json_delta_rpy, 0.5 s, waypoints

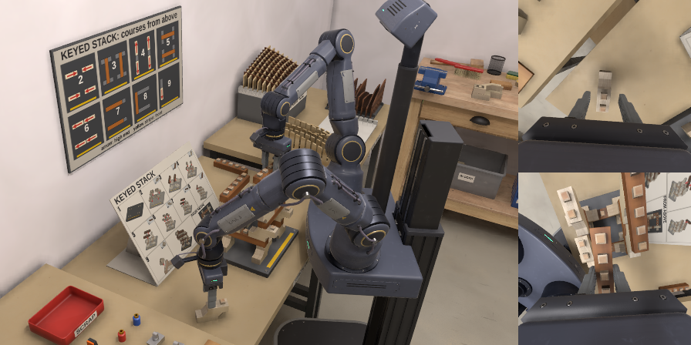R 309 -88 274, 0 -1 -100, 84 -55 0, 29. L 463 286 83, 0 0 -100, 31 -95 0, 52. Base. Camera 370 1317 1105, -2 -86 -52, -100 -2 6

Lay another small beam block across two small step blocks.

{"right": {"position": {"x": -0.7, "y": 84.4, "z": -13.3}, "rotation": {"roll": 0.3, "pitch": -0.2, "yaw": 8.4}, "grip": 0.00}, "left": {"position": {"x": 0.1, "y": 0.6, "z": -0.2}}, "base": {"forward": 0.0, "left": -0.1, "turn_left": 0.0}}
